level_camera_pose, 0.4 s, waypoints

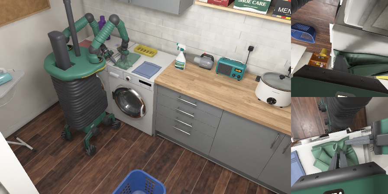R -240 1282 2072, -22 97 14, -81 -26 52, 8. L -308 1333 2082, 63 66 -40, 54 -1 84, 0. Base. Camera 2205, 1 66 75, 100 -1 0
R440820768478597514419474552008 L423833770563566460554499584000 B500500500

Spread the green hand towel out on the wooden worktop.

R442819769479597514419474552006 L422835771562567460554500584000
